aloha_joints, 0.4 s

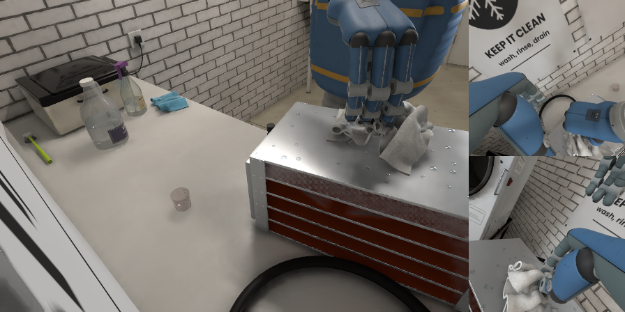R joints 141 -22 35 100 7 18 -15, 634 278 302, 22 19 -96, 70 65 29, 0, tips 32 67 196, 38 98 202, 7 78 198, -22 81 194. L joints 153 56 54 116 -84 -71 55, 599 325 543, 0 0 -100, -100 0 0, 154, tips 26 17 196, 37 -167 198, 7 -168 200, -22 -169 194. Torso joints 330. Camera 1143 450 595, -52 -60 -61, -70 71 -11
[2.665, 0.974, 0.936, 2.027, -1.460, -1.236, 0.954, 1.00, 0.026, 0.017, 0.196, 0.037, -0.167, 0.198, 0.007, -0.168, 0.200, -0.022, -0.169, 0.194, 2.453, -0.387, 0.612, 1.737, 0.129, 0.312, -0.256, 0.00, 0.032, 0.067, 0.196, 0.038, 0.098, 0.202, 0.007, 0.078, 0.198, -0.022, 0.081, 0.194, 0.330]

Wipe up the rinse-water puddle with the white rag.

[2.666, 0.975, 0.936, 2.028, -1.458, -1.237, 0.953, 1.00, 0.026, 0.017, 0.196, 0.037, -0.167, 0.198, 0.007, -0.168, 0.200, -0.022, -0.169, 0.194, 2.360, -0.358, 0.634, 1.737, 0.197, 0.389, -0.398, 0.00, 0.030, 0.091, 0.185, 0.036, 0.071, 0.192, 0.008, 0.074, 0.195, -0.022, 0.081, 0.194, 0.330]
